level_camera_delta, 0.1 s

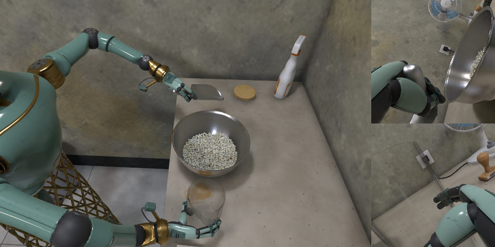R 54 705 306, 62 20 76, 77 -1 -63, 81, tips 13 -17 99, 18 89 103, 3 88 106. L 13 605 681, 62 77 -10, -52 51 68, 0, tips 11 -41 101, 17 -36 103, 2 -40 103. Camera 771, 0 73 68, 100 0 0

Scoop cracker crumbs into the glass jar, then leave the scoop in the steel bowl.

R500500500500500501498t499505502i499488503m500488500 L500499499500500500500t509477486i498519487m502506496
